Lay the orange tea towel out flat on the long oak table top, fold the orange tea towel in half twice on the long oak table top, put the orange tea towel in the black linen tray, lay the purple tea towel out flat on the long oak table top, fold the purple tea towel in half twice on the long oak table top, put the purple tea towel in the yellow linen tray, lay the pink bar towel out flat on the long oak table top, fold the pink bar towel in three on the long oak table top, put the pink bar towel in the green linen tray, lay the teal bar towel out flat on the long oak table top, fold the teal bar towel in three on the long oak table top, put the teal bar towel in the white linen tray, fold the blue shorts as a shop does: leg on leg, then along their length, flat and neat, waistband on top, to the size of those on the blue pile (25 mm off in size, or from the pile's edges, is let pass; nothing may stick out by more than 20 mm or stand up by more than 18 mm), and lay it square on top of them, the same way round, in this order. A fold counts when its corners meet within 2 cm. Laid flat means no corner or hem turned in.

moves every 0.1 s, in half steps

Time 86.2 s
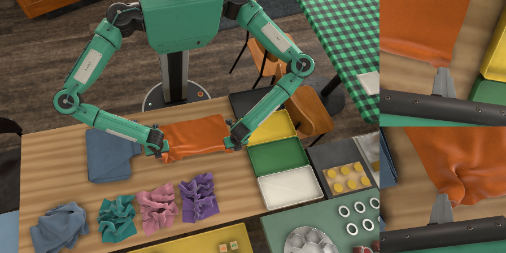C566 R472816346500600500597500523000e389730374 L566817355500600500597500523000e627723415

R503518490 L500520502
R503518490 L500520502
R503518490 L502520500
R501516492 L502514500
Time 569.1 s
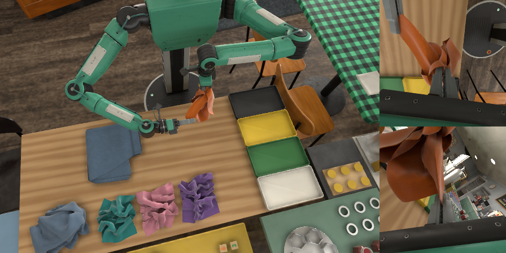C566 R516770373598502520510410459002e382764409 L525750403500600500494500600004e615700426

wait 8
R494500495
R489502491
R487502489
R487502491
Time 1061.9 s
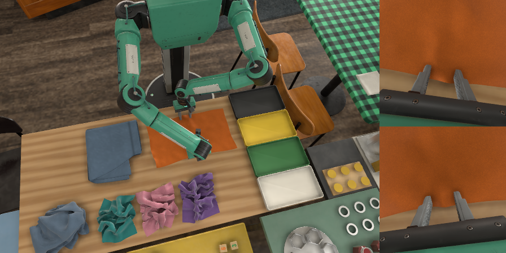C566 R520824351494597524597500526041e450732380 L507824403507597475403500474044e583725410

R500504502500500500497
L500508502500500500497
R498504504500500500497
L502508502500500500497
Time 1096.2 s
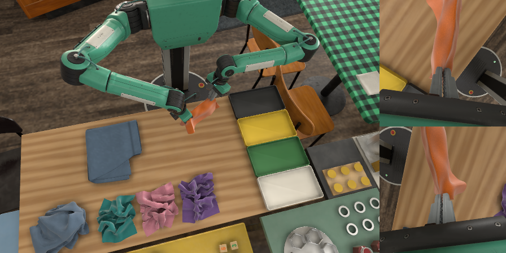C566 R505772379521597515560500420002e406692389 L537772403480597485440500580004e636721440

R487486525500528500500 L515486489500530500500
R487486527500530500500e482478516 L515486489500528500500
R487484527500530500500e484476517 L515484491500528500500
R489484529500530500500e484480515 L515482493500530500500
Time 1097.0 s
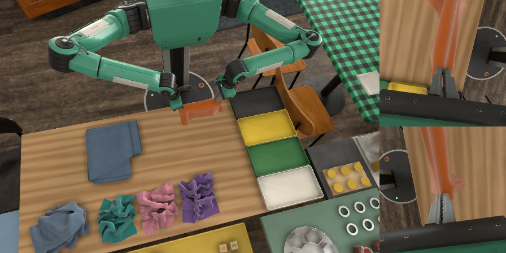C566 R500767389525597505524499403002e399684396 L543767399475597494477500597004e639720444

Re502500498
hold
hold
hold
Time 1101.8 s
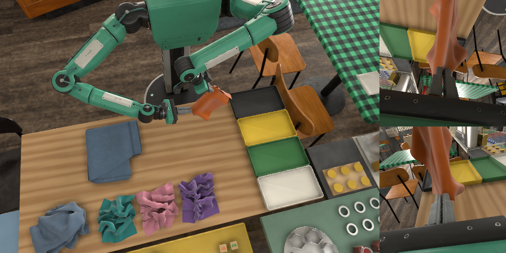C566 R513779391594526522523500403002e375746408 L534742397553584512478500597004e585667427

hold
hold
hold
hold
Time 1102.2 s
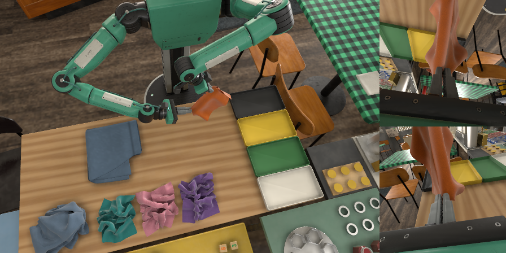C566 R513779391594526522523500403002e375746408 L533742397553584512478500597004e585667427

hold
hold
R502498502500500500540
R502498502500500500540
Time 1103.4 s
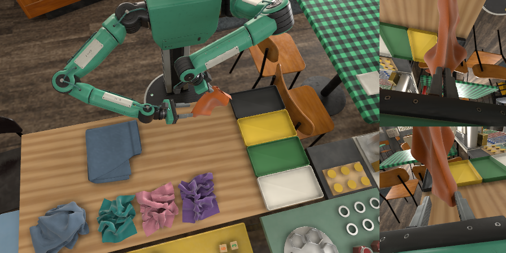C566 R513779391594525522523500403044e375746408 L534742397553584512478500597004e585667427

hold
hold
R502498504
hold
hold
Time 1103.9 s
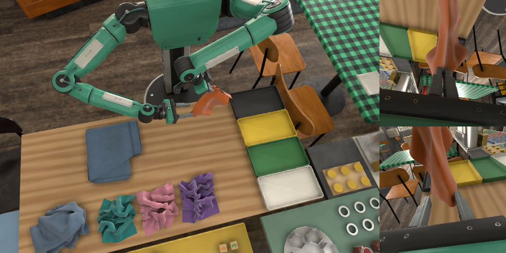C566 R513779392594525522523500403044e375746408 L534742397553584512478500597004e585667427

hold
hold
hold
hold
hold
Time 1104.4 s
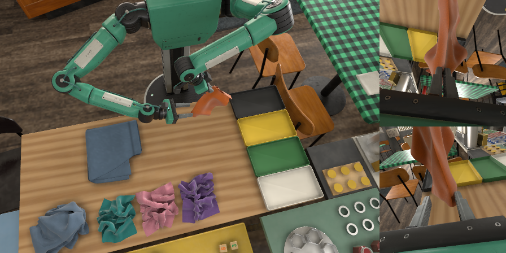C566 R513779392594525522523500403044e375746408 L534742397553584512478500597004e585667427

hold
hold
hold
hold
hold
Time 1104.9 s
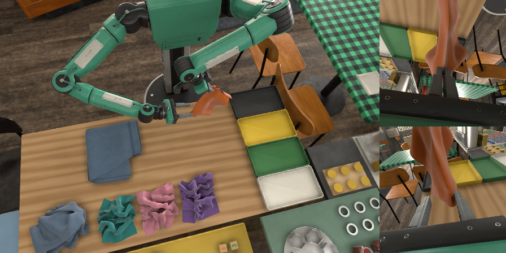C566 R513779392594525522523500403044e375746408 L534742397553584512478500597004e585667427

hold
hold
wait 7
R506500497500490496500
R511502491501480492500
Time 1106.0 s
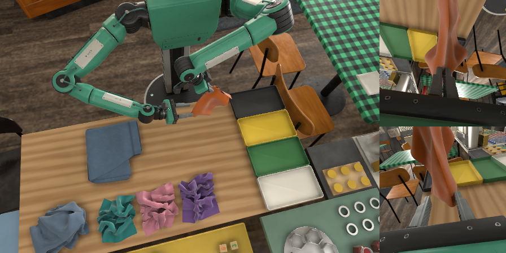C566 R513779391594524525526500403044e376747408 L533742397553584512478500597004e585667427

R511504487503476490500
R511504489503478488500
R514504497503486492500
R520506506
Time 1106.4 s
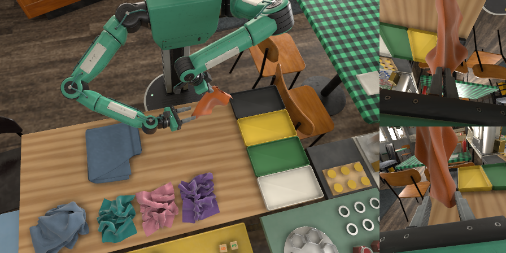C566 R515781389590517539540500408044e382753405 L534743397553584512478500597004e585667427

R521504510
R519504510
R512502505
hold
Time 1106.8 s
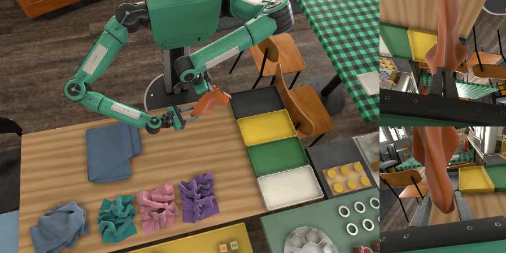C566 R519782390590517539540500408044e385755403 L534742397553584512478500597004e585667427

R502498502
hold
hold
hold
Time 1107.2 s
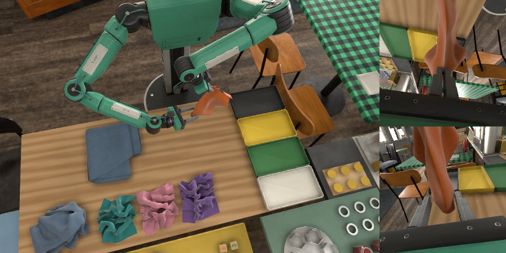C566 R519781390590517539540500408044e385755403 L533742397553584512478500597004e585667427

hold
hold
hold
hold
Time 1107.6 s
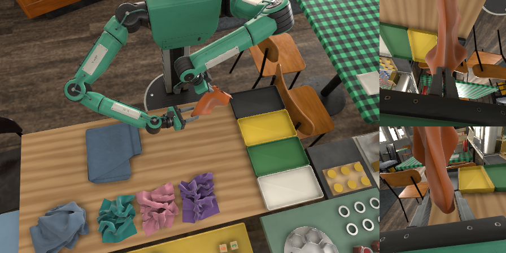C566 R519781390590517539540500408044e385755403 L533742397553584512478500597004e585667427

hold
hold
hold
hold
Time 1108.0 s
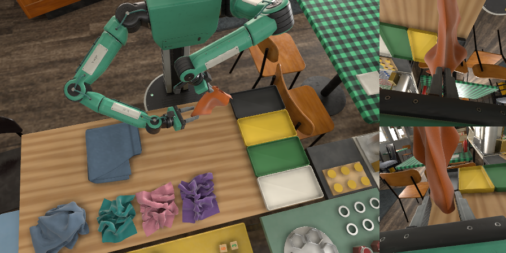C566 R519781390590517539540500408044e385755403 L534742397553584512478500597004e585667427

hold
hold
R502498502500500500497
R502498502500500500508
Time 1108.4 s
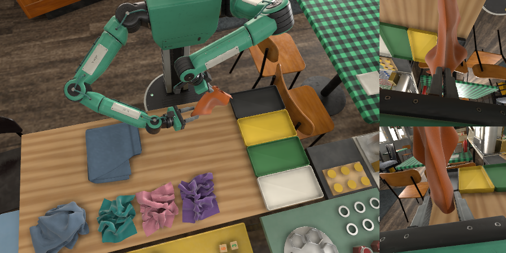C566 R519781390590517539540500408042e385755403 L534742397553584512478500597004e585667427

R502498502500500500497
hold
R502498502498500500497
hold
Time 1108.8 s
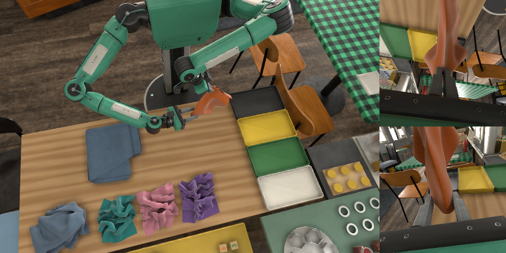C566 R519781390590517539540499408036e385755403 L534742397553584512478500597004e585667427

R502498502500500500497
hold
R502498504500500502497
hold
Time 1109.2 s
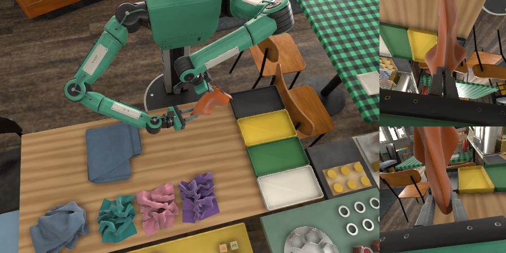C566 R519781390590518539540500408030e385755403 L533742397553584512478500597004e585667427

R500498502500500500497
hold
R502500502500500500497
hold
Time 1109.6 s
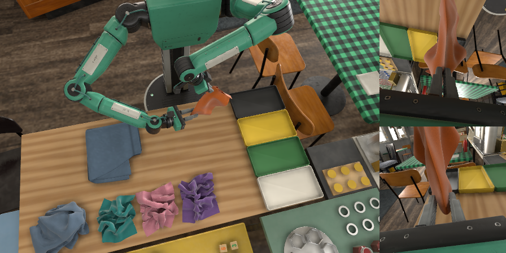C566 R519782390590517539540500408024e385755403 L533742397553584512478500597004e585667427

R502498502500500500497
hold
R502498502500500500497
hold
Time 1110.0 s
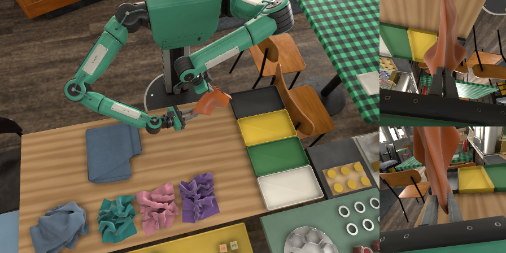C566 R519781390590517539540500408018e385755403 L533742397553584512478500597004e585667427

R502498504498500500497
hold
R500498502500500500497
hold
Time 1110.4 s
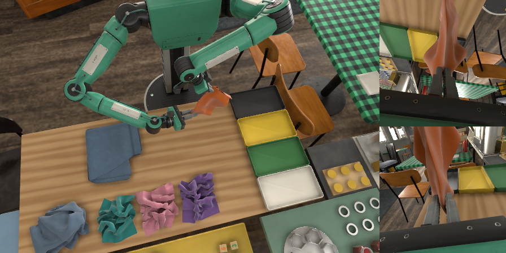C566 R519781390590517539540499408012e385755403 L534742397553584512478500597004e585667427

R502498502500500500497
hold
R502498502500500500497
hold
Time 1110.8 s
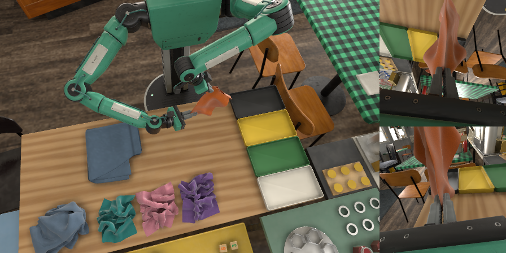C566 R519781390590517539540499408004e385755403 L534742397553584512478500597004e585667427

hold
hold
hold
R502500504500500502508
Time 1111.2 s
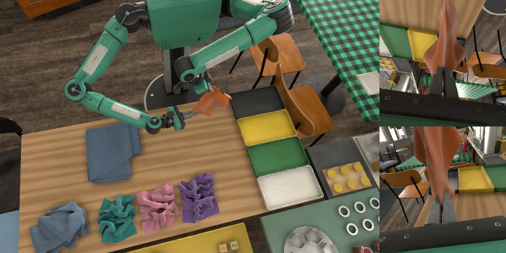C566 R519781390590517539540500408004e385755403 L533742397553584512478500597004e585667427

hold
R502498502500500500504
hold
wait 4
R492494503495504512500 L506508503499500508500
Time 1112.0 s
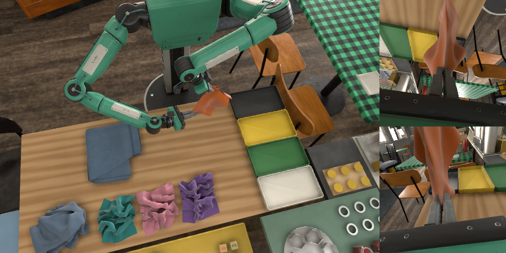C566 R519782390590517539540500408004e385755403 L534742397553584512478500597004e585667427

R482492502492508521500 L508516505496500516500
R478490502491508525500 L511518507496500518500
R478490504491506525500 L510518505496500518500
R476490502491506527500 L508518503496500520500
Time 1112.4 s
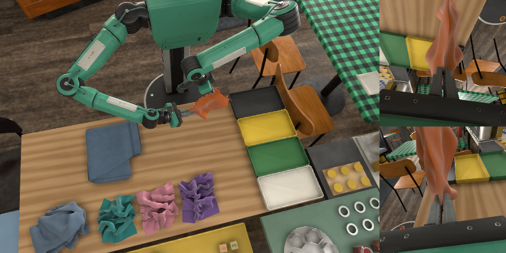C566 R515780390588534533535501406004e380743402 L535746397543590510478499597004e593670428

R474490499491508527500e489424493 L508518503494500520500
R474490501491508527500 L510518505494500518500
R474490501489508527500 L510518505496500518500
R474490501489506527500 L508518505496500520500
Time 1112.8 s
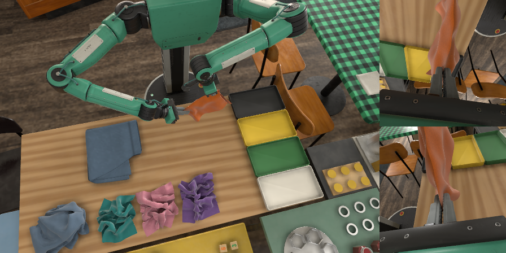C566 R509778390581553525529501404004e377727402 L537751397530595507477500597004e602673429

R476488502491506525500 L508518505496500520500
R476488502491508525500 L510518503494500518500
R476492502493508527500 L512520505496500518500
R483498512497502528500 L506528517500498520500
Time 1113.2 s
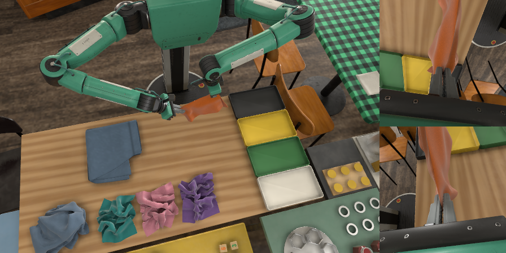C566 R503776389570569517523500403004e377714402 L538755398517599504477500597004e612678432

R490508521499500526500 L503540528502498520500
R493512527502498524500e530464483 L503544530504498520500
R493512529504498524500 L503544532504498520500
R493512529503498526500 L503540532504498520500e539538514
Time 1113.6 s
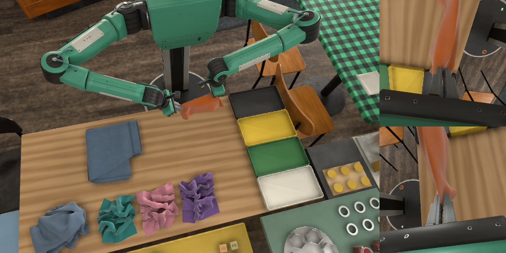C566 R501779394556581518524506403004e382706399 L539764403501600507476494597004e621687435

R493512527503498526500 L503540530504498520500e537538516
R495510528504496524500 L503544530506498521500
R495510528504496524500 L503546532506498521500
R493510527504498524500 L503544530504498520500
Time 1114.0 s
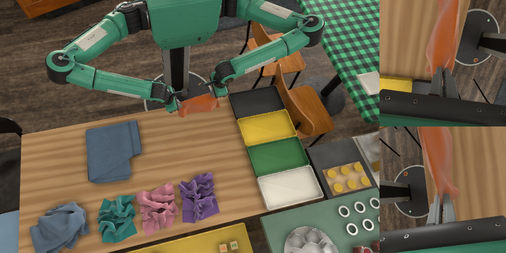C566 R499782400540589522524513404004e390700395 L539774410486598511476486596004e630696438

R491512529504498524500 L503542528504498520500
R493510529504498524500 L501540530504498520500
R493508525502498524500 L501538528504498519500
R496504518500498516500 L500524518503500510500
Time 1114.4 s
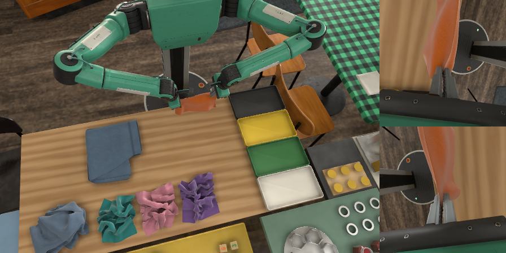C566 R498784405523594524523519404004e400696391 L539783415472595513477480595004e637706444

hold
hold
hold
L500498502500500500500
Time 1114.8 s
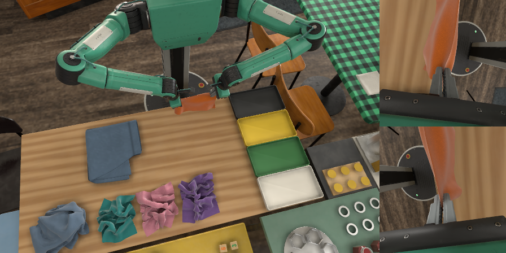C566 R498784406520595525523520405004e401695391 L539784416470595514478479595004e638707444

hold
hold
hold
hold
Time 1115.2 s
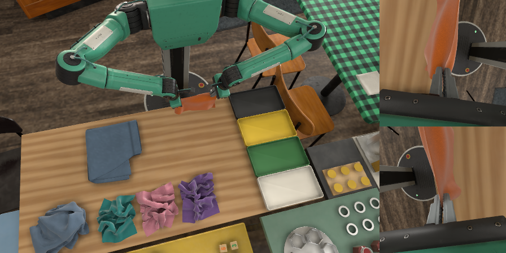C566 R498784406520595525523520405004e401695391 L539784416470594514478479595004e638707444

hold
hold
hold
R496510518508500501500e504506496 L498510520506500501500
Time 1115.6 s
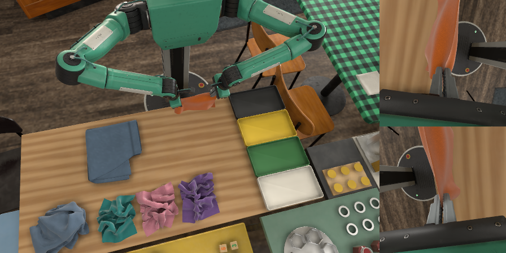C566 R498784406521595525523520405004e401695391 L539784416470594514478479595004e638707444

R492522535514500503500 L492522537514500503500
R490526543516500504500 L492528545516500504500e497520494
R490526543516500504500 L492528545516500504500
R488526545516500504500 L492526545516500504500
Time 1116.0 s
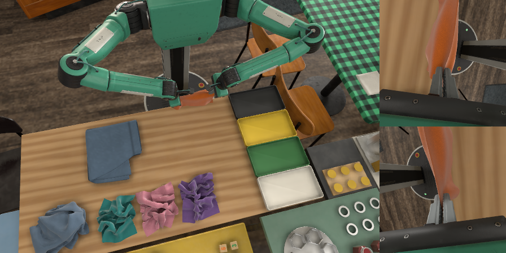C566 R496790414518592535522530407004e402699389 L538790424468592523478469593003e638711443

R490528545514500503500 L492526545516500504500
R490528541514500503500 L494530540514500503500
R490530537514500503500 L497532534512500501500
R491532533514500503500 L495534530512500501500
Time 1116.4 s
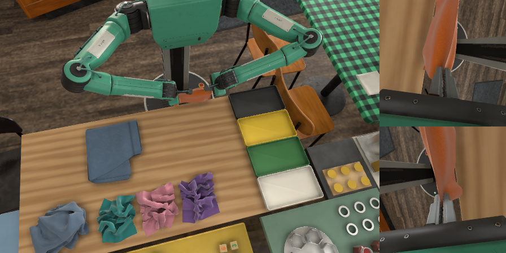C566 R494796422516588544521540411004e403705387 L536796432465588533479459589003e638717443

R491534531512500503500 L493534529514500503500
R491532529512500503500 L493534529514500503500
R491532529512500503500 L493534529512500501500
R491532529514500503500 L493534531512502501500e491528491
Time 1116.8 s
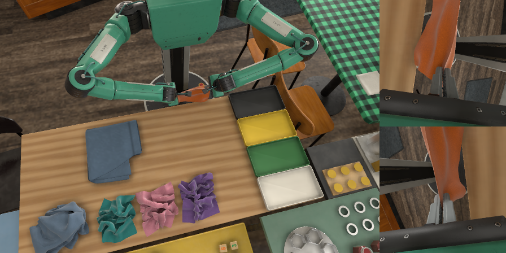C566 R493804428514584552520549415004e405712386 L535804438464584541480450584003e637724442

R493530527512500503500 L493532531512502503500e493526493
R494518518508500503500e508516497 L496520520
R497506508 L499506508
hold
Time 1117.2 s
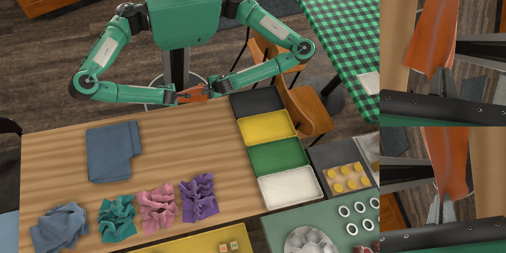C566 R492808432513581557519554418004e406716385 L534808442463581545481446582003e637728441

hold
hold
hold
hold
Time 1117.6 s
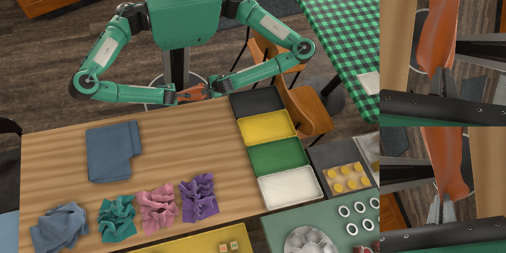C566 R492808432513581557519554418004e406716385 L534808442463581545481446582003e637728441

hold
hold
hold
hold
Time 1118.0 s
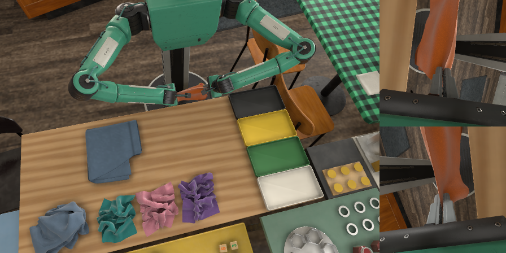C566 R492808432513581557519554418004e406716385 L534808442463581545481446582003e637728441

hold
hold
hold
hold
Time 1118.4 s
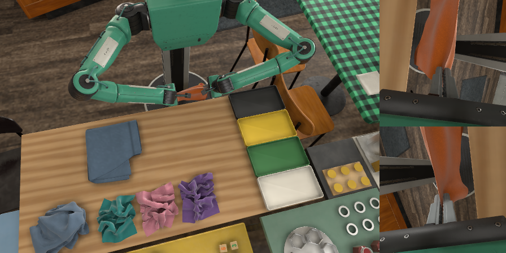C566 R492808432513581557519554418004e406716385 L534808442463581545481446582003e637728441

hold
hold
hold
hold
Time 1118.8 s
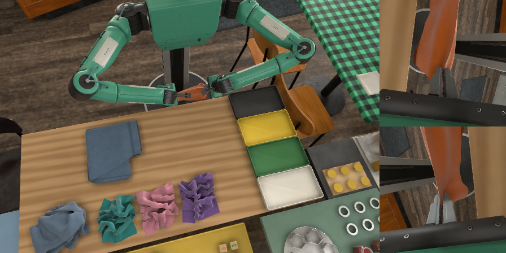C566 R492808432513581557519554418004e406716385 L534808442463581545481446582003e637728441

hold
hold
hold
hold
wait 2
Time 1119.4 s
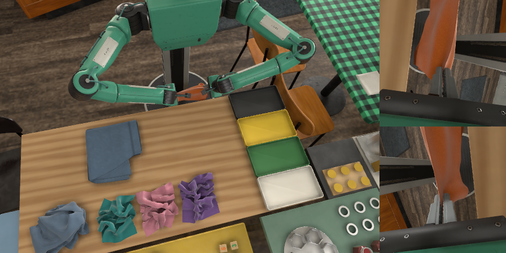C566 R492808432513581557519554418004e406716385 L534808442463581545481446582003e637728441

hold
R501502486 L505502488502500498500
R505506472e504504496 L509506475
R507506467502500500500e506504497 L509506467502500500500
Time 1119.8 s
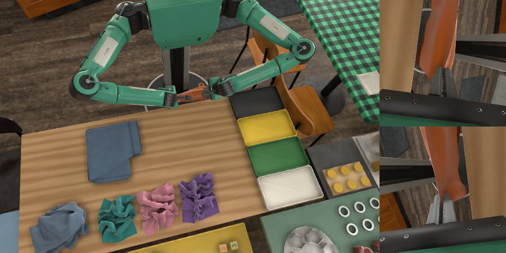C566 R493809429513581557519555419004e406717385 L535809439463580546481445581003e636728441

R507506467502500500500 L507508469502500500500
R507506467502500500500 L507510469502500500500
R507504467502500500500 L509506467502500500500
R507506469502500502500 L509506469
